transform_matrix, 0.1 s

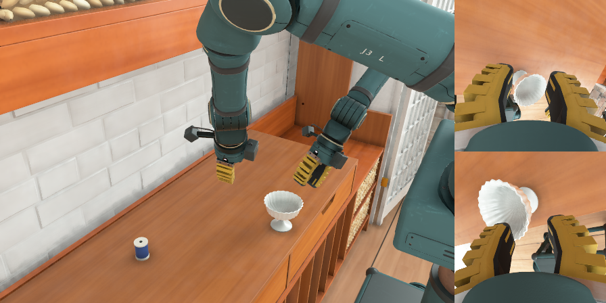R 433 -95 116, 28 39 -88, -26 -85 -46, 38. L 551 83 206, 23 -42 -88, 15 -87 46, 37. Camera 133 750 664, 48 -74 -47, -84 -55 1
right matrix: 0.923 -0.262 0.283 0.433 -0.360 -0.848 0.389 -0.095 0.138 -0.461 -0.877 0.116; gripper: 0.038
left matrix: 0.961 0.152 0.230 0.551 0.239 -0.873 -0.425 0.083 0.137 0.463 -0.876 0.206; gripper: 0.037

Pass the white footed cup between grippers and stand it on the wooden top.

right matrix: 0.923 -0.262 0.282 0.434 -0.359 -0.848 0.389 -0.092 0.138 -0.461 -0.877 0.113; gripper: 0.036
left matrix: 0.961 0.152 0.230 0.551 0.240 -0.873 -0.424 0.083 0.137 0.463 -0.876 0.206; gripper: 0.036
